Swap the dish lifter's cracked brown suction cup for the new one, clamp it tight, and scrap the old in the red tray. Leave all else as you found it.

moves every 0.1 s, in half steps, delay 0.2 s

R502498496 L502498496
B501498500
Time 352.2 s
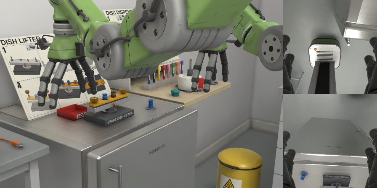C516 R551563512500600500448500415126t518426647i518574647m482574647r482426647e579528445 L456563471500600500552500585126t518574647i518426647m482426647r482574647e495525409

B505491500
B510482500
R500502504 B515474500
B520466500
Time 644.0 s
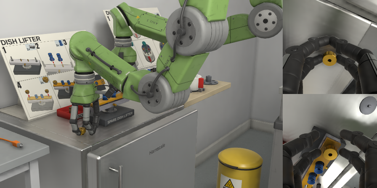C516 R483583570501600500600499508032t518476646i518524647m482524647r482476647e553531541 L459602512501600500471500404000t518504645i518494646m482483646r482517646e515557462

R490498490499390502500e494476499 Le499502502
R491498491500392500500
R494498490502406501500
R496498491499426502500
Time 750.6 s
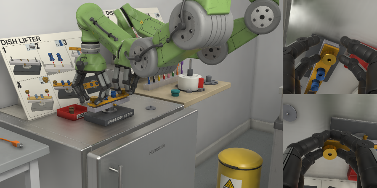C516 R487584564501600500452500413000t518496646i518507646m482518646r482482646e557542539 L461583533499600500400499509032t518524647i518476646m482476647r482524647e509539475

L515498506500390500500
L514498508500390500500
L513500509500394500500
L510500510500410500500
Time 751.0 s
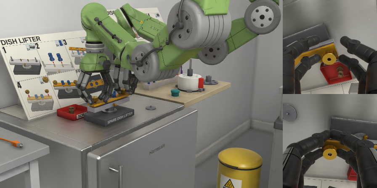C516 R487584564501600500452500413000t518496646i518507646m482518646r482482646e557542539 L464583534500600500427500432032t518524647i518476646m482476647r482524647e510542475

L507498508501432498500
L504498502501462498500
hold
hold
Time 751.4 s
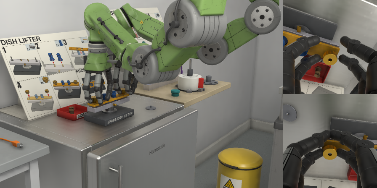C516 R487584564501600500452500413000t518496646i518507646m482518646r482482646e557542539 L466583536500600500470500405032t518524647i518476646m482476647r482524647e510544477

Lm500501500
Lt500495500i500505500m500505500r500495500
hold
Lt500495500m500505500r500495500
Lt500495500i500505500m500505500r500495500
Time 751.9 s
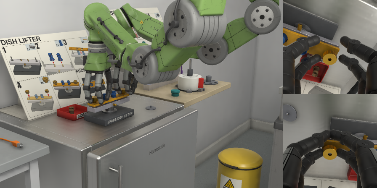C516 R487584564501600500452500413000t518496646i518507646m482518646r482482646e557542539 L466583536500600500471500404028t518522647i518478646m482478647r482523647e510544477

Lt500495500i500505500m500505500r500495500
Lt500495500m500500499r500499500
Lt500495500i500505500m500500499r500500499
Lt500495500i500505500r500500499
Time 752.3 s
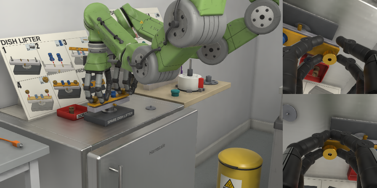C516 R487584564501600500452500413000t518496646i518507646m482518646r482482646e557542539 L466583536500600500470500404016t518515647i518484646m482481647r482519647e510544477

Lt500495500i500505500
Lt500495500i500505500
Lt500495500i500505500
Lt500495500i500505500
